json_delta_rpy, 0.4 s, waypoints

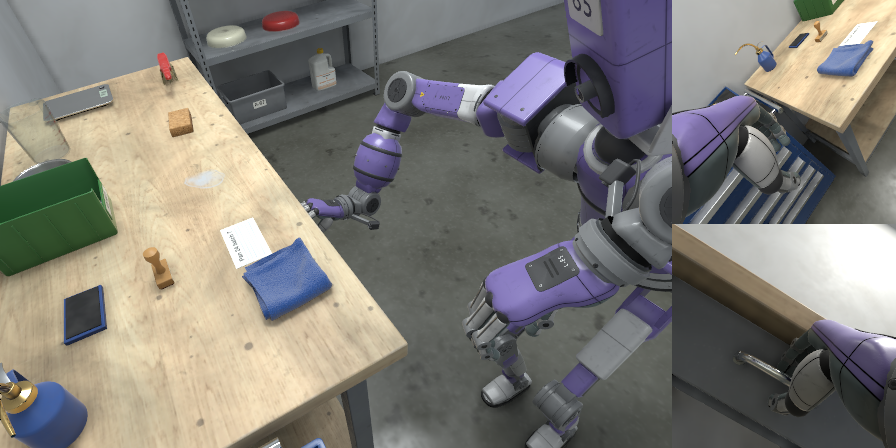R 524 -423 50, 91 12 -39, 39 5 92, 31, tips 15 23 124, 21 70 126, 4 68 125, -13 71 122. L 451 127 326, 0 0 -100, -91 42 0, 38, tips 15 -20 124, 21 -73 125, 4 -73 125, -12 -74 122. Camera 715 290 767, -28 -67 -69, -88 47 -10

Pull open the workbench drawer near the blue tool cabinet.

{"right": {"position": {"x": -1.2, "y": -0.6, "z": 2.1}, "rotation": {"roll": -0.3, "pitch": 1.1, "yaw": 0.1}, "grip": 0.17, "thumb": {"thumb_x": 0.1, "thumb_y": 6.8, "thumb_z": 0.0}, "index": {"index_x": 0.0, "index_y": -9.6, "index_z": -1.0}, "middle": {"middle_x": 0.3, "middle_y": -8.5, "middle_z": -0.5}, "ring": {"ring_x": 0.0, "ring_y": -8.1, "ring_z": 0.0}}, "left": {"position": {"x": -0.9, "y": 0.2, "z": 0.4}, "rotation": {"roll": 0.0, "pitch": -0.1, "yaw": 0.0}, "index": {"index_x": 0.0, "index_y": 0.1, "index_z": 0.7}, "middle": {"middle_x": 0.0, "middle_y": 0.5, "middle_z": 0.0}, "ring": {"ring_x": 0.0, "ring_y": 0.3, "ring_z": 0.3}}}
